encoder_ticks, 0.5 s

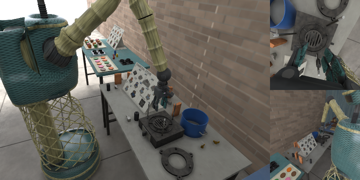R joints 139 19 -28 113 13 -24 45, 581 -563 224, 0 0 -100, -100 1 0, 54. Torso joints 706. Base. Camera 14 -1231 892, 41 73 -54, 88 -47 3
3632,2264,1728,3329,2197,1779,2563,54,706,0,0,2048

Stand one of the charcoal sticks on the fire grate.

3705,2174,1768,3493,2240,1842,2617,54,706,0,0,2048
